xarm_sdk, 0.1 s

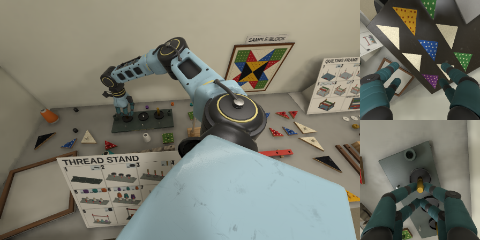R 548 -380 68, 0 0 -100, 25 -97 0, 7, tips 18 -11 130, 19 12 130, -19 5 130, -19 -5 130. L 434 316 313, 0 0 -100, 13 99 0, 80, tips 18 48 131, 19 -48 131, -19 -49 131, -19 48 131. Base. Head -64 52. Camera 86 -67 633, 27 -55 -79, -90 -44 0
right.set_servo_cartesian([548.4, -380.5, 67.9, -179.9, 0.1, 14.4])
right.set_gripper_position(50)
right.move_thumb(18.4, -10.7, 130.2)
right.move_index(18.6, 12.1, 130.1)
right.move_middle(-18.6, 4.8, 129.9)
right.move_ring(-18.6, -4.6, 129.8)
left.set_servo_cartesian([433.7, 316.0, 312.9, -179.9, 0.1, 172.7])
left.set_gripper_position(612)
left.move_thumb(18.1, 48.2, 130.8)
left.move_index(18.6, -48.5, 130.9)
left.move_middle(-18.6, -48.5, 131.0)
left.move_ring(-18.6, 48.4, 131.2)
base.move(0.0, 0.0, 0.0)
head.move(-63.6, 52.1)

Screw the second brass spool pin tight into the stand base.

right.set_servo_cartesian([547.7, -376.8, 67.2, -179.9, 0.1, 1.4])
right.set_gripper_position(0)
right.move_thumb(18.2, 13.7, 115.9)
right.move_index(21.6, -23.9, 104.1)
right.move_middle(-18.6, -28.3, 104.3)
right.move_ring(-18.6, 28.5, 104.3)
left.set_servo_cartesian([434.2, 315.8, 312.9, -179.9, 0.1, 172.7])
left.set_gripper_position(616)
left.move_thumb(18.2, 48.4, 130.8)
left.move_index(18.6, -48.4, 130.9)
left.move_middle(-18.6, -48.5, 130.9)
left.move_ring(-18.6, 48.4, 131.1)
base.move(-0.1, 0.0, 0.0)
